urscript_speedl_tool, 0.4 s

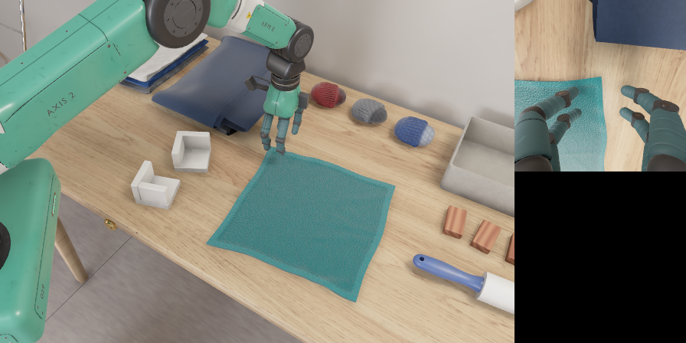R 60 687 747, -1 100 0, 42 1 91, 59, tips 18 -37 147, 18 37 147, -18 37 147, -18 -37 147. Camera 736, 0 73 68, 100 -1 0

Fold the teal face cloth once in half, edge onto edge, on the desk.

speedl(in_tool([-0.001, -0.001, 0.006, 0.00, 0.00, 0.00]), a=5)
rq_move(135)
set_thumb([0.000, 0.000, 0.000])
set_index([0.000, 0.000, 0.000])
set_middle([0.000, 0.000, 0.000])
set_ring([0.000, 0.000, 0.000])
